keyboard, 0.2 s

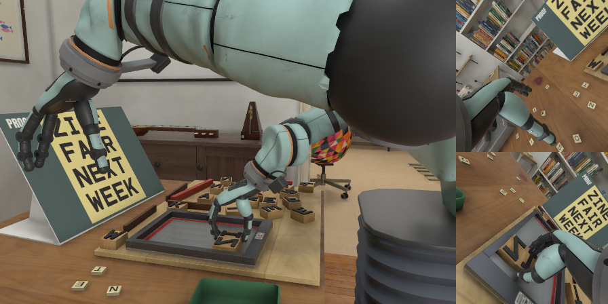R 5 273 635, 0 100 1, -96 0 26, 39, tips 13 14 104, 18 65 105, 3 65 105. L -196 87 419, 0 100 0, 96 0 -28, 81, tips 13 10 103, 18 -89 104, 3 -90 105. Base. Camera 313, 0 17 99, 100 0 0

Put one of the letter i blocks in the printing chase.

R> z3 thumb -1 -15 2 index 0 11 1 middle 0 8 1
